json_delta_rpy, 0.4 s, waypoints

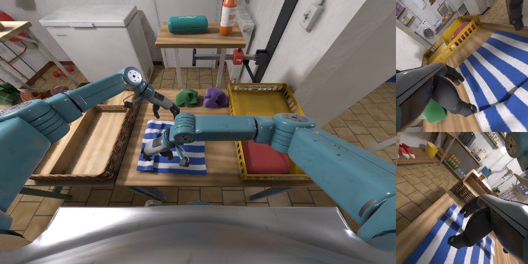R 323 151 85, 1 6 -100, 0 100 6, 65, tips 15 7 124, 21 87 126, 4 87 125. L 533 152 85, 0 5 -100, 0 100 5, 67, tips 15 -6 125, 21 -88 126, 4 -88 126. Base. Head 0 57. Camera 127 0 581, 54 0 -84, 0 -100 0

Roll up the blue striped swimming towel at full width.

{"right": {"position": {"x": 2.4, "y": -147.5, "z": -34.0}, "rotation": {"roll": -2.7, "pitch": 0.6, "yaw": 0.0}, "grip": 0.73, "thumb": {"thumb_x": 0.1, "thumb_y": -2.9, "thumb_z": 0.0}, "index": {"index_x": 0.0, "index_y": 2.2, "index_z": 0.0}, "middle": {"middle_x": 0.0, "middle_y": 2.7, "middle_z": 0.0}}, "left": {"position": {"x": -12.5, "y": -149.2, "z": -34.4}, "rotation": {"roll": -2.5, "pitch": 0.0, "yaw": 0.0}, "grip": 0.74, "thumb": {"thumb_x": 0.1, "thumb_y": 2.1, "thumb_z": 0.0}, "index": {"index_x": 0.0, "index_y": -1.9, "index_z": 0.0}, "middle": {"middle_x": 0.0, "middle_y": -1.8, "middle_z": 0.0}}}
